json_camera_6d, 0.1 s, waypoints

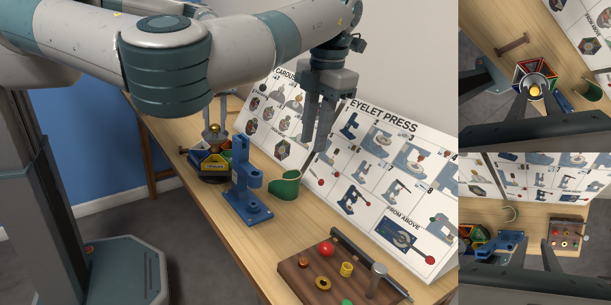R 184 -24 655, -1 86 52, 41 47 -78, 34. L -43 -76 906, 0 85 52, 100 3 -4, 35. Base. Camera 574, 1 -86 -52
{"right": {"position": [0.184, -0.024, 0.655], "rotation": [0.914, -0.203, 0.352, 0.407, 0.474, -0.781], "gripper": 0.034}, "left": {"position": [-0.043, -0.076, 0.906], "rotation": [0.055, -0.519, 0.853, 0.998, 0.033, -0.045], "gripper": 0.035}, "base": [0.000, 0.000, 0.000]}

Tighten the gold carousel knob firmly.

{"right": {"position": [0.184, -0.024, 0.655], "rotation": [0.919, -0.194, 0.343, 0.394, 0.481, -0.783], "gripper": 0.034}, "left": {"position": [-0.042, -0.076, 0.906], "rotation": [0.067, -0.519, 0.852, 0.998, 0.045, -0.051], "gripper": 0.025}, "base": [0.000, 0.000, -0.001]}
